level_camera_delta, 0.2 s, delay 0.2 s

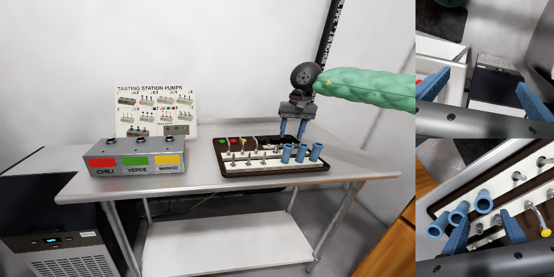R 316 272 556, 1 100 0, -98 1 20, 51. L -556 143 279, 0 100 0, -99 0 -10, 110. Base. Head -6 27. Camera 1344, 0 46 89, 100 0 0

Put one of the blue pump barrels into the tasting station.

R500501498 L500500500 B500500500 E501500
